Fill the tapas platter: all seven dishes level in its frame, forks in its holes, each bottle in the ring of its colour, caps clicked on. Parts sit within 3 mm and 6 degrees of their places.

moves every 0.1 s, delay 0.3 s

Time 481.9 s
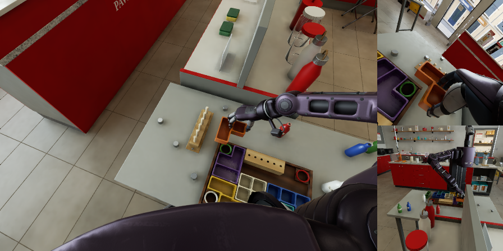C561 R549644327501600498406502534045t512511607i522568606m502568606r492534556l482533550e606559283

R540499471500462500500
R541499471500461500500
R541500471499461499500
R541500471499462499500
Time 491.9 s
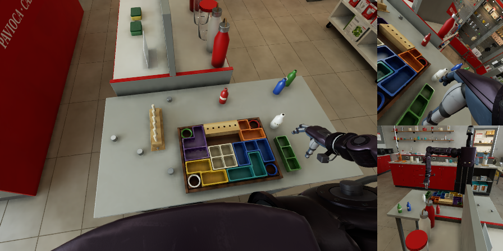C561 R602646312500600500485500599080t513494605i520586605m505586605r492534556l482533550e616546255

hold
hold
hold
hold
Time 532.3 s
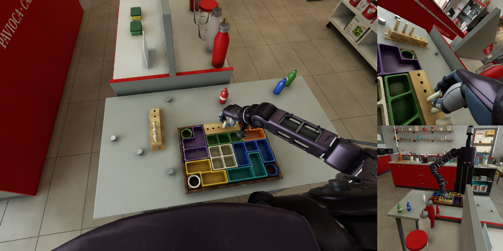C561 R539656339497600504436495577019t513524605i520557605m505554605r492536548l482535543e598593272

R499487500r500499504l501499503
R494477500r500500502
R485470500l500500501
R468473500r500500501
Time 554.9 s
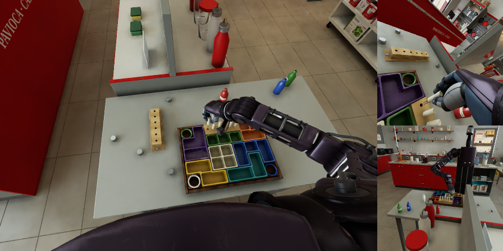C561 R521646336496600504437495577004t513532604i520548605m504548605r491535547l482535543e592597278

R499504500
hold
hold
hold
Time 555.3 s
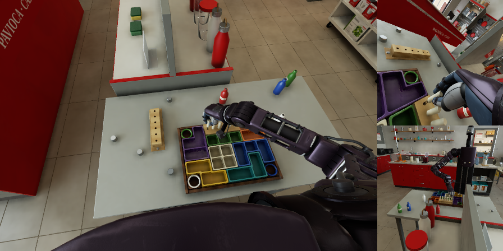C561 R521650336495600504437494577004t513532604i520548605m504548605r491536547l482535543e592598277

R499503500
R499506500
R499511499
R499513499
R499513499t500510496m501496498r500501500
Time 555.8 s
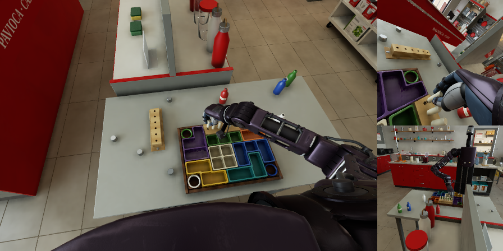C561 R521651336495600504437494577004t513532604i520548605m504548605r491536547l482535543e591599277

R499509500
R499505500
hold
hold
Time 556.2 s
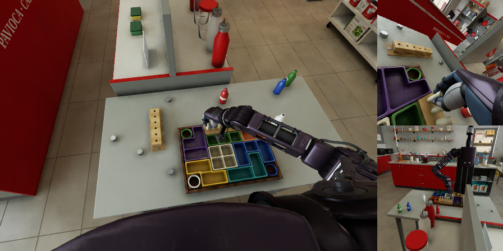C561 R521655336495600504437494577004t512532604i520548605m505548605r491536547l482535543e590601276

hold
Rt501508498i498495498m500497499
Rt500503500i499498500m500499500
Rt500499500i500501500m500501500
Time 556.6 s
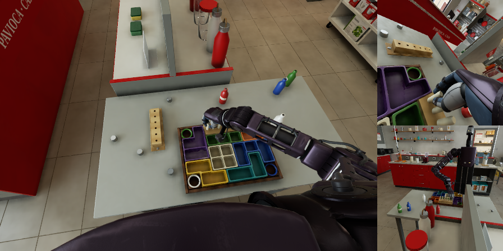C561 R521656336495600504437494577004t512531604i520548605m506548605r491536547l482535543e590601276

Rt500497500i500503500m500503500
Rt500495500i500505500m500506500
Rt500490500i500510500m500511501r500498502l500498502
Rt501492500i500508500m500508501r500499502l500499502
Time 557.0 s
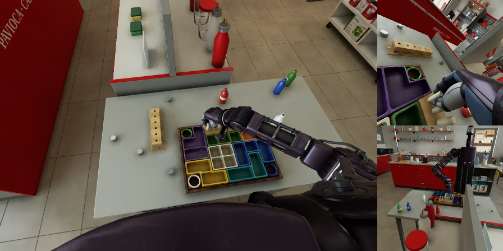C561 R521656336495600504437494577007t512530604i520549605m505549605r491536547l482535543e590601276

Ri500505500m500504500r500498505l500499504
Rr500500504l500499502
Rr500500503l501498503
R499498500r500500502l501499503
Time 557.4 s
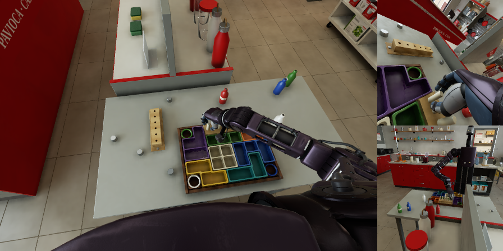C561 R521656336495600504437494577025t512521604i520559605m505559605r491535550l481534545e590601276

R499493500l501500503
R500484500r500500502
R505469500
R514458502
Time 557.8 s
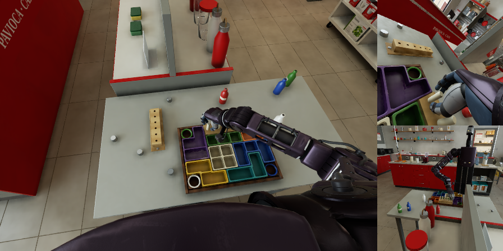C561 R521655336495600504437494577026t513520604i520559605m505558605r491534554l482533549e590601276

R531458505499500499500r500499501
R548466508
R561480510499500499500
R566491511499500499500
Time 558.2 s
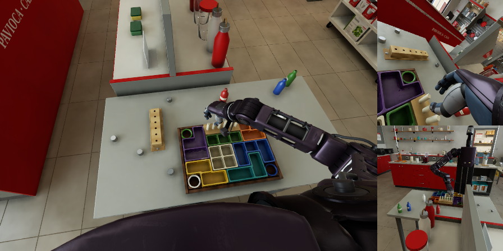C561 R527642337496600504437494577026t513520604i520559605m505558605r491534555l482533550e597592277

R567498512499500499500
R567500512499500499500
R568500512499500498500
R568500512
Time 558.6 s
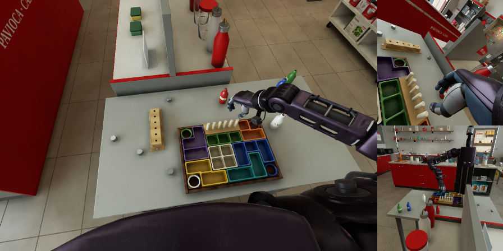C561 R548637340497600503437496577026t513520604i520559605m505558605r491533556l482533550e605579273

R567499512499501499500
R567500512499501499500
R563505511499500498500
R557510510
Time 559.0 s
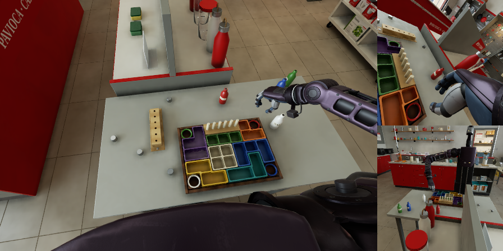C561 R575637345498600501437498577026t513520604i520559605m505558605r491533556l482533550e610569270

R541513507
R524512504
R509507501
hold
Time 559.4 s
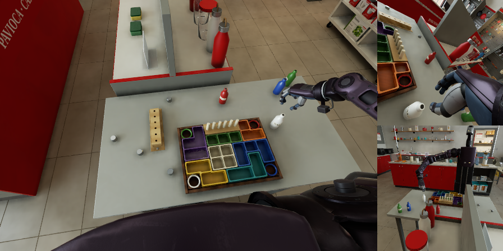C561 R599639349499600500437499578026t513520604i520559605m505558605r491533556l482533550e609571271

hold
hold
B500498502
B498493506
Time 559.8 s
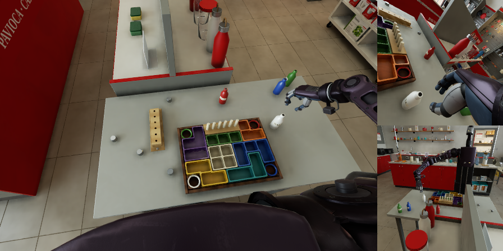C561 R603642350500600500437499578026t513520604i520559605m505558605r491533556l482533550e607575273

R499500500 B496485513
B494477520
B493470527
B491463533
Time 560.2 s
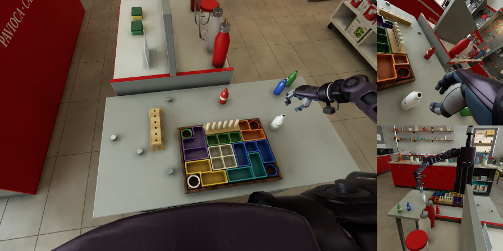C561 R604641350500600500437500578026t513520604i520559605m505558605r491533556l482533550e609575272

B490457538
B489451542
B488447547
B487444549
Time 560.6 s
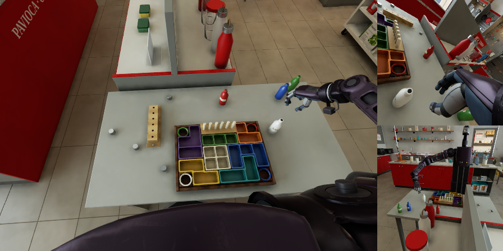C561 R603642350500600500437500578026t513520604i520559605m505558605r491533556l482533550e606575272

B487442551
B487442551
B487441552
B488443550
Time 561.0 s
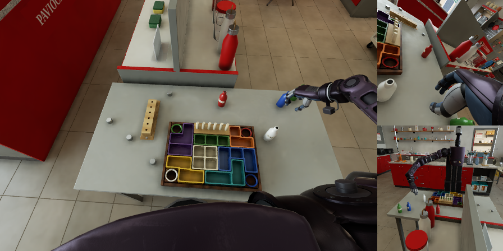C561 R603642350500600500437500578026t513520604i520559605m505558605r491533556l482533550e607575273

B488446547
B489449545
B489454541
B491460535
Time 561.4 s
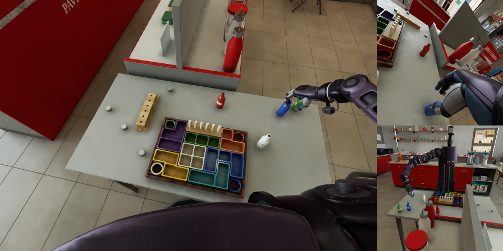C561 R603642350500600500437500578026t513520604i520559605m505558605r491533556l482533550e607575273

B492467529
B494474523
B495482517
B497489510
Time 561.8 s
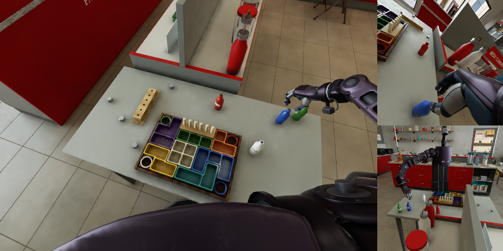C561 R602642350500600500437500578026t513520604i520559605m505558605r491533556l482533550e607575273

hold
hold
hold
R499503498t500489500i500511500m500511500
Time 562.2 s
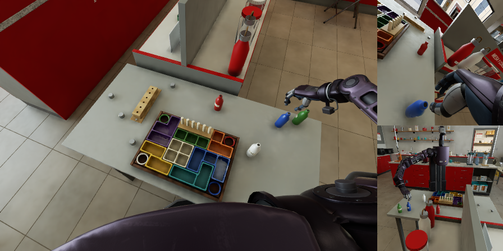C561 R602642350500600500437500578026t513520604i520559605m505558605r491533556l482533550e607575272

R501508497500501500500t500485500i500515500m500515500
R502515495
R502520494500502500500
R501524495
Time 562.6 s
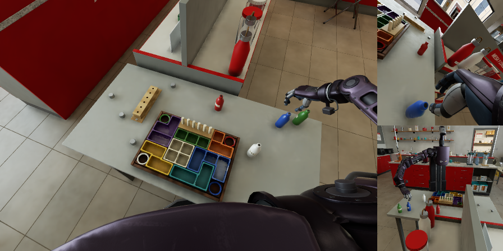C561 R603643350500600500437500578043t513512605i520568605m506567605r491533556l482533550e607575272

R500527496
R499527498
R499525499
R499519500
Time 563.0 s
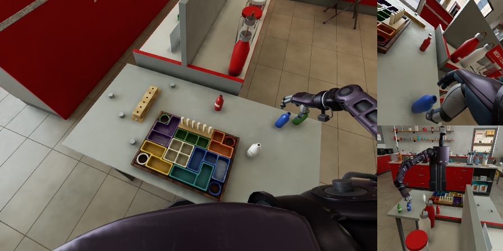C561 R604652348500600500439500579056t513505604i520574605m505573605r491533556l482533550e605581273

R499513500
R499506500
hold
hold
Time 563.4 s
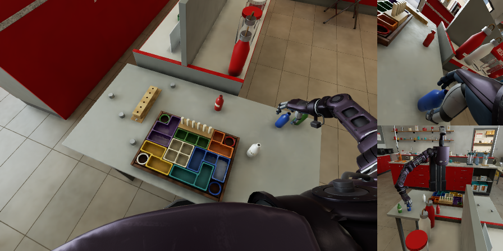C561 R604660348499600500439500579056t513505604i520574605m505573605r491533556l482533550e601586275

hold
Rt500506500i500495500m500495500
hold
R499499499t500506500i500495500m500495500
Rt500505500i500495500m500495500
Rt500504500i500495500m500495500
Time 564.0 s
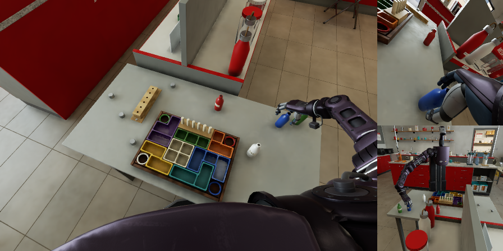C561 R604661348500600500439500579051t513508604i520571605m505571605r491533556l482533550e600587276

Rt500504500i500495500m500495500
Rt500504500i500495500m500495500
Rt500504500i500495500m500496500
Rt500504500i500495500m500496500
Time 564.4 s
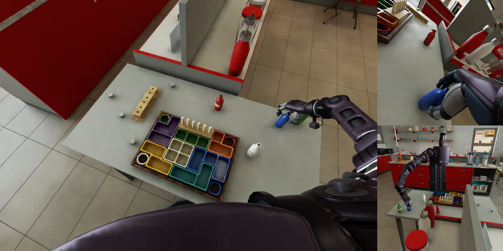C561 R604661348500600500439500579039t513514604i520565605m505565605r491533556l482533550e600587275

Rt500499500i500495500m500498500
Rt500504500i499498500
Rt501514497i499495498m500495498r500501498l500500499
Rt502523494i498491498m500491497r500500497l500500498
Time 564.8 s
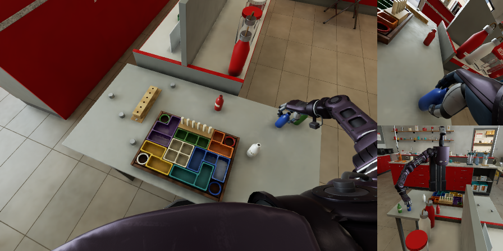C561 R604661348500600500439500579032t513516605i520560605m505561605r491533556l482533550e601587275

Rt502524493i499489497m499489496
Rt502524493i498487497m499488496r500500498l501500498
R499498499r500500498l501501498
R498491498r500500498
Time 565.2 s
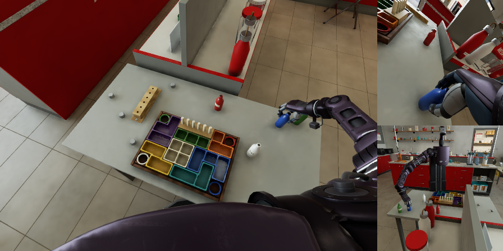C561 R604661348500600500439500579029t513518604i520560605m506560605r492534553l482533548e600587275

R495481496500498500500r500500498l500500498
R485465487500491500500
R472452475500483500500r500500498l500500498
R458444463500474500500
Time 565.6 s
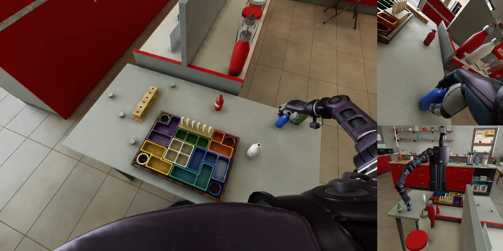C561 R604659347500600500439500579029t513518604i519559605m505559605r492534551l483534546e603585274

R448445454500468500500
R443458450499465501500t501524493r500501498l500501499
R441472449499464501500
R442487450499464501500
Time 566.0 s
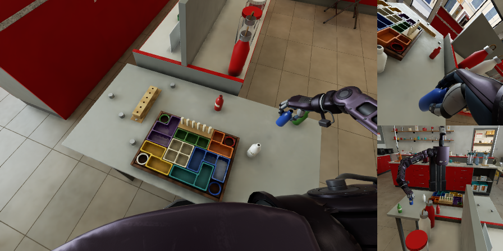C561 R593642338501600501421500562029t513518604i519559605m505559605r492534549l482534544e612566265

R443495451499464501500
R443499450499464501500
R442499449499464501500
R442499450499464501500e495530505
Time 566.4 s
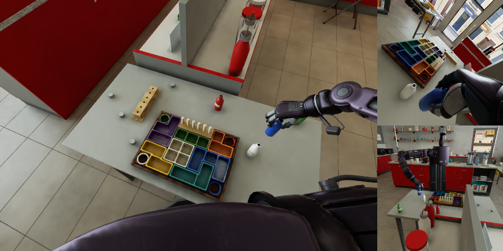C561 R574632321501600501403501525029t512518604i519559605m505559605r492534548l482535543e615556263

R442501450499464501500e490540510
R442506451500464501500e483552513
R444515452500466501500i499488497r500501499l500500499e475561515
R449529457500469501500e470558519
